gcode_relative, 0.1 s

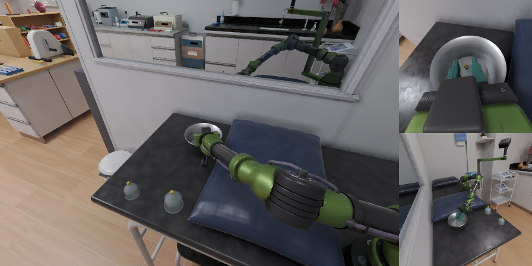R 621 206 65, 83 -25 -50, -29 -96 0, 30. Camera 59 466 559, 73 -31 -61, -39 -92 0

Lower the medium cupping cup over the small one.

G91 G1 X-3.3 Y6.2 Z12.0 A0.1 B0.2 C0.5 S29.8
